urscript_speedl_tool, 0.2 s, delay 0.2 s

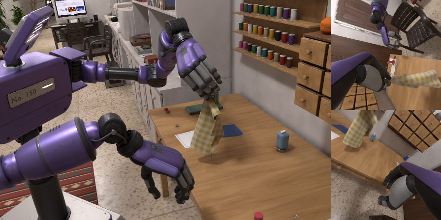R -54 713 840, 0 100 0, 100 0 9, 50, tips 26 44 217, 37 120 219, 7 120 219, -22 121 213, -48 125 191. L 141 482 1185, 56 82 -15, 23 2 97, 0, tips 24 -73 217, 37 -94 222, 7 -85 218, -22 -88 213, -48 -92 191. Camera 860, -4 42 91, 100 9 0

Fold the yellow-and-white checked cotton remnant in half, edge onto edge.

speedl(in_tool([0.000, 0.000, 0.000, 0.00, 0.00, 0.00]), a=5) # right
rq_move(179) # right
set_thumb([0.000, 0.000, 0.000]) # right
set_index([0.000, 0.000, 0.000]) # right
set_middle([0.000, 0.000, 0.000]) # right
set_ring([0.000, 0.000, 0.000]) # right
set_little([0.000, 0.000, 0.000]) # right
speedl(in_tool([0.012, -0.015, -0.065, 0.42, -0.15, 0.50]), a=5) # left
rq_move(255) # left
set_thumb([0.000, 0.000, 0.000]) # left
set_index([0.000, 0.000, 0.000]) # left
set_middle([0.000, 0.000, 0.000]) # left
set_ring([0.000, 0.000, 0.000]) # left
set_little([0.000, 0.000, 0.000]) # left
